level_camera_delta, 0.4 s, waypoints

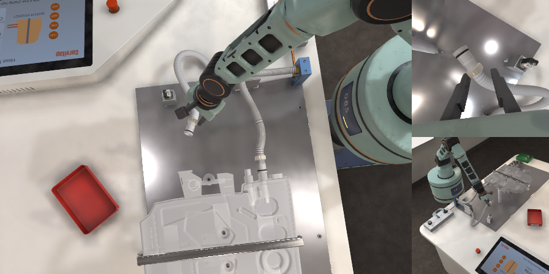R -41 946 174, -29 93 -23, -73 -6 68, 37. Camera 1056, -1 99 13, 100 1 0

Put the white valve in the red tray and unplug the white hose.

R521512468508474490500
